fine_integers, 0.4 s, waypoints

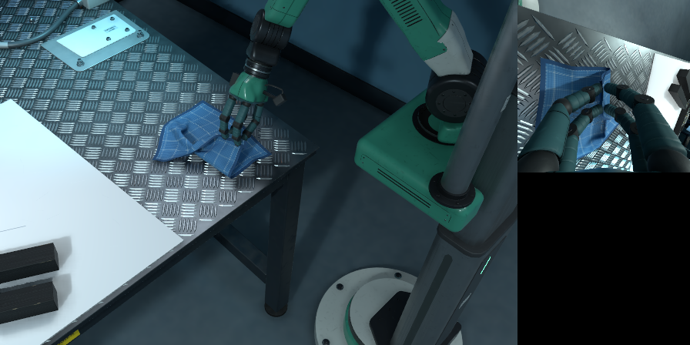R 392 317 874, -11 54 -84, -13 83 55, 0, tips 19 -8 147, 18 9 148, -18 7 148, -18 -8 147. Camera -311 951 1827, 46 -47 -75, -70 -72 2
39216,31722,87444,2425,-29350,-8704,31,1861,-771,14715,1842,860,14782,-1842,729,14773,-1842,-846,14716

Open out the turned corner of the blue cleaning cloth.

38866,29085,85902,2923,-28734,-10174,0,1853,275,14239,1842,-760,14073,-1842,-787,14077,-1842,605,14056
